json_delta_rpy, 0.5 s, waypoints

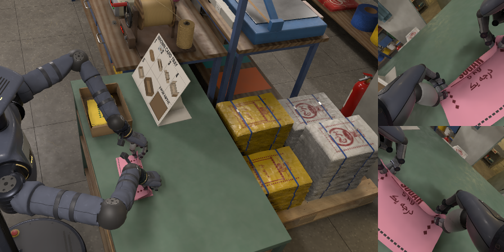R 560 -112 869, -6 7 -100, 98 20 -5, 0, tips 16 38 124, 25 53 125, 8 51 125, -10 43 56, -22 41 51. L 562 70 868, -7 -6 -100, -98 19 5, 2, tips 17 -38 124, 24 -56 126, 6 -54 125, -11 -43 56, -22 -42 51. Base. Camera 245 -1033 2270, 31 62 -72, 93 -34 11

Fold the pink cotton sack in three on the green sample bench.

{"right": {"position": {"x": 0.0, "y": -1.2, "z": -1.2}, "rotation": {"roll": -0.1, "pitch": 0.0, "yaw": 0.0}, "grip": 0.76, "thumb": {"thumb_x": -1.1, "thumb_y": -39.7, "thumb_z": 0.3}, "index": {"index_x": 0.1, "index_y": 40.4, "index_z": 0.5}, "middle": {"middle_x": -1.1, "middle_y": 40.4, "middle_z": 1.4}, "ring": {"ring_x": 0.1, "ring_y": -1.8, "ring_z": 7.7}, "little": {"little_x": 1.0, "little_y": -1.7, "little_z": 6.3}}, "left": {"position": {"x": 0.2, "y": 0.4, "z": -0.2}, "rotation": {"roll": 0.1, "pitch": 0.0, "yaw": 0.0}, "grip": 0.77, "thumb": {"thumb_x": -1.7, "thumb_y": 39.9, "thumb_z": 0.3}, "index": {"index_x": 0.6, "index_y": -38.3, "index_z": 0.5}, "middle": {"middle_x": 0.2, "middle_y": -37.9, "middle_z": 1.5}, "ring": {"ring_x": 0.7, "ring_y": 2.4, "ring_z": 7.4}, "little": {"little_x": 1.0, "little_y": 2.0, "little_z": 5.0}}}
